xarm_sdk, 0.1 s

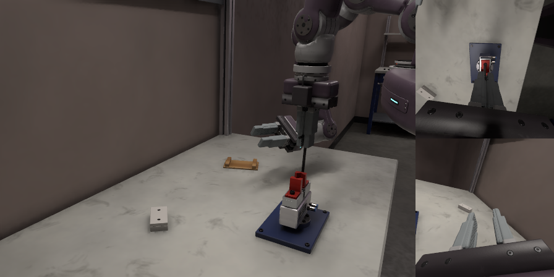R 413 -115 136, 68 73 4, 61 -60 51, 32. L 293 30 180, 0 1 -100, -93 36 0, 4. Base. Camera 269 702 378, 32 -90 -29, -94 -33 0
right.set_servo_cartesian([412.8, -115.2, 136.1, 85.0, -59.0, 141.1])
right.set_gripper_position(287)
left.set_servo_cartesian([293.3, 30.4, 180.2, 179.8, 0.4, -111.2])
left.set_gripper_position(38)
base.move(0.0, 0.0, 0.0)

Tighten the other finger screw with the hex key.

left.set_servo_cartesian([291.7, 31.7, 179.5, 179.7, 0.4, -111.3])
left.set_gripper_position(0)
